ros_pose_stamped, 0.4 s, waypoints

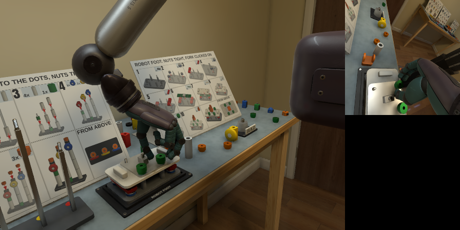R 429 101 82, 0 1 -100, -57 -82 -1, 30, tips 15 24 124, 23 68 125, 6 69 125, -10 42 61, -22 40 55. Base. Camera 54 396 329, 71 -63 -31, -68 -73 -6
pose: {position: {x: 0.4294, y: 0.1013, z: 0.0818}, orientation: {x: -0.955, y: 0.298, z: 0.000, w: 0.003}}
gripper: {position: 0.0295}
thumb: {thumb_x: 0.0153, thumb_y: 0.0242, thumb_z: 0.1240}
index: {index_x: 0.0234, index_y: 0.0683, index_z: 0.1254}
middle: {middle_x: 0.0064, middle_y: 0.0691, middle_z: 0.1255}
ring: {ring_x: -0.0097, ring_y: 0.0418, ring_z: 0.0615}
little: {little_x: -0.0217, little_y: 0.0402, little_z: 0.0552}
base: {forward: 0.0000, left: 0.0000, turn_left: 0.000}

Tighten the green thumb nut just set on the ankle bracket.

pose: {position: {x: 0.4301, y: 0.1015, z: 0.0829}, orientation: {x: -0.968, y: -0.249, z: -0.002, w: 0.000}}
gripper: {position: 0.0293}
thumb: {thumb_x: 0.0155, thumb_y: 0.0246, thumb_z: 0.1238}
index: {index_x: 0.0234, index_y: 0.0686, index_z: 0.1250}
middle: {middle_x: 0.0064, middle_y: 0.0691, middle_z: 0.1258}
ring: {ring_x: -0.0097, ring_y: 0.0418, ring_z: 0.0639}
little: {little_x: -0.0218, little_y: 0.0401, little_z: 0.0577}
base: {forward: 0.0001, left: -0.0001, turn_left: 0.000}
